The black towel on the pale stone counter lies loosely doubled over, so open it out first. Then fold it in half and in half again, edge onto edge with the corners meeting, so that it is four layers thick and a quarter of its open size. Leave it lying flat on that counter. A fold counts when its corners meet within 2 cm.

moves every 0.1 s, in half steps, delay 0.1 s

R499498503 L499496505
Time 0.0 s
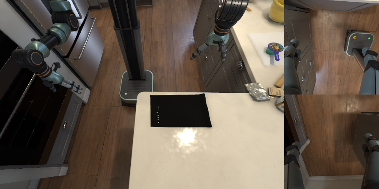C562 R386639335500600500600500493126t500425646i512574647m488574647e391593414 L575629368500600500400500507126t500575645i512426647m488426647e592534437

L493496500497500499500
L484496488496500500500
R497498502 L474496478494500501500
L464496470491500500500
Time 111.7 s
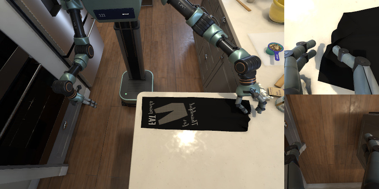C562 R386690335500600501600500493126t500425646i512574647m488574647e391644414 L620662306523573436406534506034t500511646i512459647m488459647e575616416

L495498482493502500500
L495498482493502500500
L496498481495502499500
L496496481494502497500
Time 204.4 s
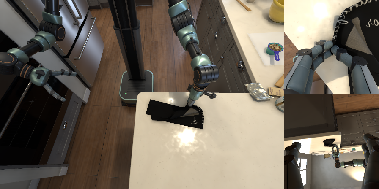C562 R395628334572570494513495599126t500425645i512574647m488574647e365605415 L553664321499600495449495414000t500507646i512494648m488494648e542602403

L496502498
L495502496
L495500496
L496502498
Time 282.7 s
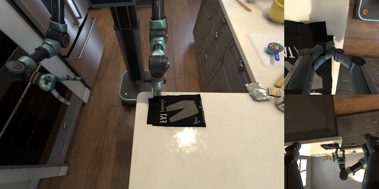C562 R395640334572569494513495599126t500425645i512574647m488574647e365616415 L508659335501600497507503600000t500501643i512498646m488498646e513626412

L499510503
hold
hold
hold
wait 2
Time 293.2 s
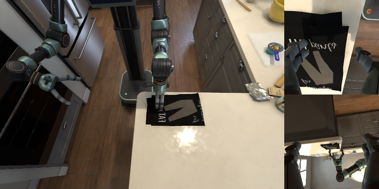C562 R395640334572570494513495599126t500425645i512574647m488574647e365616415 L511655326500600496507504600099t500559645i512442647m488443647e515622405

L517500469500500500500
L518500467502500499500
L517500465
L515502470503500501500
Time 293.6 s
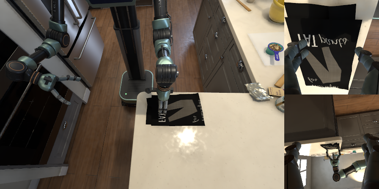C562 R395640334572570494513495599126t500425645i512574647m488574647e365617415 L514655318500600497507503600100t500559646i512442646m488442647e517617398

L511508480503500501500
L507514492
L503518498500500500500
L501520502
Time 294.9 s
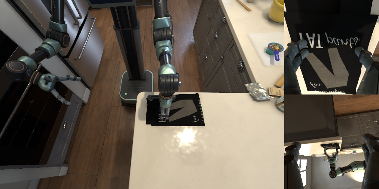C562 R395640334572570494513495599126t500425645i512574647m488574647e365617415 L516661314500600499507501600100t500559646i512442646m488442647e518613393

L501504502
L501504502
L499504503
L499506503
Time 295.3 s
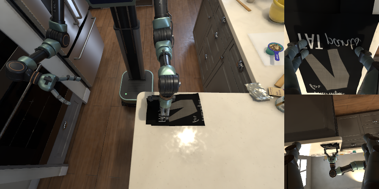C562 R395640334572570494513495599126t500425645i512574647m488574647e365617415 L516663314500600499507501600100t500559646i512442646m488442647e518614394

L499506503
L501504502
L501504502
L501504502
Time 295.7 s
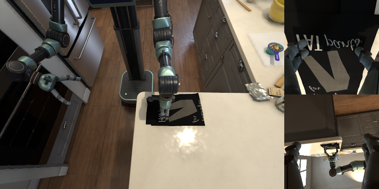C562 R395640334572569494513495599126t500425645i512574647m488574647e365617415 L516664314500600500507500600100t500559646i512442646m488442647e518614394

L501498502
hold
hold
hold
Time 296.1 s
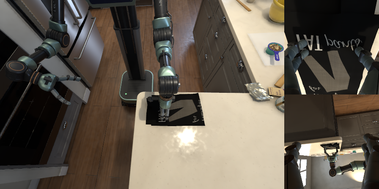C562 R395640334572570494513495599126t500425645i512574647m488574647e365617415 L516664314500600500507500600100t500559646i512442646m488442646e518614393

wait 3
L500500504
hold
L497502502t500499499
L494502501
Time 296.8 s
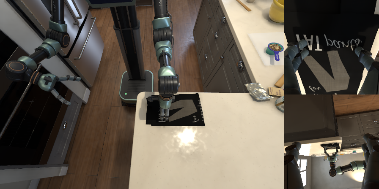C562 R395640334572569494513495599126t500425645i512574647m488574647e365617415 L516664314500600500507501600100t500559646i512442646m488442646e518614394

L490500499
L485500497
L482502497498502501500i500501500
L483502498t500500501
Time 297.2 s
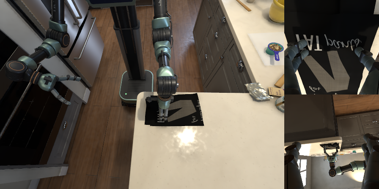C562 R395640334572570494513495599126t500425645i512574647m488574647e365617415 L514664313500600499507501600100t500559645i512442646m488442646e516613393

L483500498500502500500
L482502497
L482502497
L483502498
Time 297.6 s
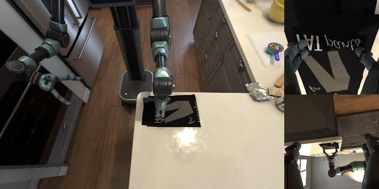C562 R395640334572570494513495599126t500425645i512574647m488574647e365616415 L510664312500600499509501600101t500560645i512442646m488442646e514613392

L483502498500502500500t500498501
L483500498i500500501
L486502499
L491502500m500500501
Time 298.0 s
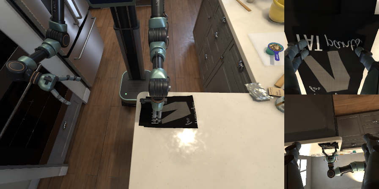C562 R395640334572570494513495599126t500425645i512574647m488574647e365616415 L507664311500600499510501600101t500560645i512442646m488442646e511612391

L497502502t500498500
L498502501
Lt500498500
hold
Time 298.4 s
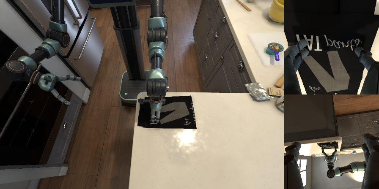C562 R395640334572569494513495599126t500425645i512574647m488574647e365616415 L505664311500600499510501600100t500559646i512442647m488442647e510612391

Lt500497500
R507500496503502498500 L501496502t500494500i500504500m500503500
R516500491506506494500 L502490503t500492501i500505501m500505501
R523502484508508491500 L502482503m500505500
R529502481512512489500 L502476503t500505499i500498499m500498499
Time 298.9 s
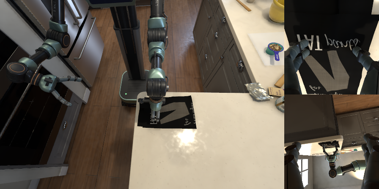C562 R397640332574567494516491598126t500425645i512574647m488574647e366616414 L505663311500600499510501600091t500553646i512445647m488445648e510612391

R534500478515514487500 L500476504t500507499i500496499
R537500476514514485500 L501478506498500501500
R539502475514514485500 L500482507499500505500
R540502477515514487500 L500486509500500507500
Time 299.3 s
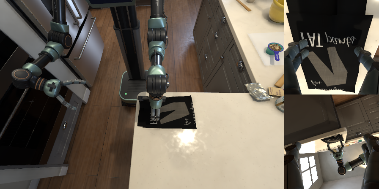C562 R405641327580560494524478595126t500425645i512574647m488574647e371615409 L505658312499600498510502600099t500558645i512442647m488443646e510612391

R544502480517514486500 L500488512500500509500
R542502481515514487500 L498490513499498510500
R528500489511510491500 L499492510
hold
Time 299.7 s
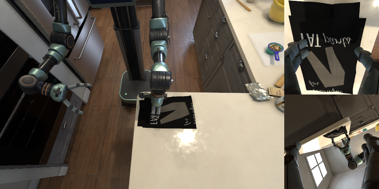C562 R414641322585552492530464588126t500425645i512574647m488574647e376614406 L504656314492600498509503600099t500559645i512442647m488442646e513613393

hold
hold
hold
hold
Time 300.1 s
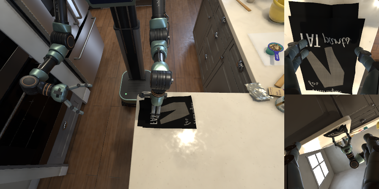C562 R414641322585551492531463588126t500425645i512574647m488574647e377614405 L504656314492600498509503600099t500559645i512442647m488442646e513614393

R519498494508504493500 L496494509499500505500t500492500i500505500m500506500
R539500484516508488500 L493490516499500510500
R547500482518510487500 L493490520499498510500
R547498482520510486500 L493490520499498510500t500499500i500505500m500506500
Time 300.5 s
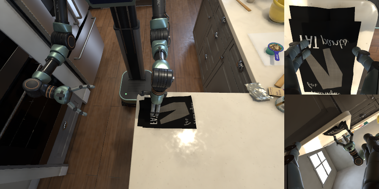C562 R419642319588547492531455583126t500425645i512574647m488574647e379613403 L503655316488599497508504600089t500552645i512446647m488447646e514615395

R548496484520510486500 L490492522499500510500i500505500m500506500
R549498486521510488500 L489494520499500510500t500500501i500505500m500506500
R551500489521510488500 L488494523499498510500t500498500i500505500m500506500
R551498492521510488500 L490494522499498510500t500496500i500505500m500506500
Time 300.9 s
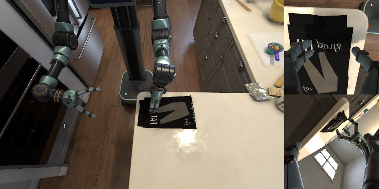C562 R430642315592539493532439572126t500425645i512574647m488574647e385611399 L501654320481598496507505600083t500552646i512451647m488453646e516618399

R553496495522508490500 L491496521500498509500i500505500m500505500
R555496496522508490500 L491496521500500509500t500496500i500505500m500505500
R555496496524508489500 L490498519499500510500t500497500i500505500m500505500
R555498496524506489500 L489498518499500510500t500496500i500505500m500505500
